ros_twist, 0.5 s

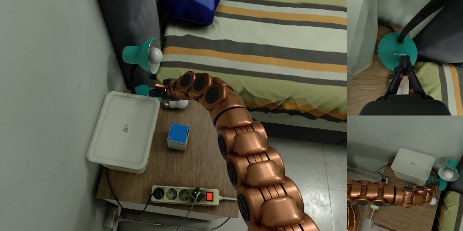R 793 419 65, 22 67 -70, 93 7 36, 0. Camera 336 278 860, 42 6 -90, 14 -99 0

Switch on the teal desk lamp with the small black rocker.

twist: {linear: {x: -0.037, y: -0.107, z: 0.126}, angular: {x: 0.00, y: -0.01, z: 0.00}}
gripper: {position: 0.050}
